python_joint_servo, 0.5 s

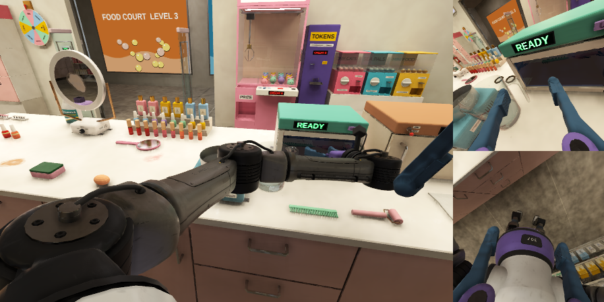R joints 118 -1 -66 88 -61 111 -80, 303 55 369, 0 0 -100, 0 -100 0, 100. L joints 76 28 -81 65 4 -105 -89, 683 414 152, 33 91 -25, 92 -37 -10, 70. Torso joints 255. Camera 91 75 474, 50 73 -46, 82 -57 0
right.servo_j([2.055, -0.012, -1.161, 1.536, -1.062, 1.942, -1.393])
right.gripper.move(0.100)
left.servo_j([1.333, 0.484, -1.407, 1.126, 0.067, -1.828, -1.559])
left.gripper.move(0.070)
torso.move(0.255)

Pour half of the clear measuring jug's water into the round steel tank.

left.servo_j([1.335, 0.486, -1.407, 1.133, 0.067, -1.832, -1.562])
